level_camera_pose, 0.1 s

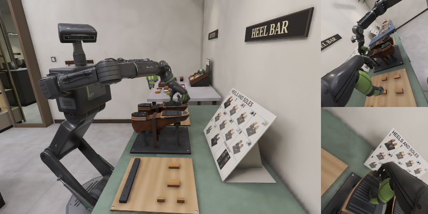R 90 298 908, -8 100 0, 99 8 -9, 22, tips 16 21 107, 17 71 107, 6 44 74, -10 40 66, -21 39 59. L -78 253 1207, 9 94 -33, -24 34 91, 67, tips 15 -6 124, 24 -88 126, 7 -87 126, -10 -41 66, -22 -39 59. Base. Camera 1285, -1 32 95, 100 4 0
R522575477492600500599508491022t500500500i500500500m500500500r500500500l500500500 L480563552509594467476534591067t500500500i500500500m500500500r500500500l500500500 B500500500

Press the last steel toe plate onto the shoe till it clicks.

R522576477492600500599508491022i500501501l499500500 L480563552509594467476534591066t500499500l500500499
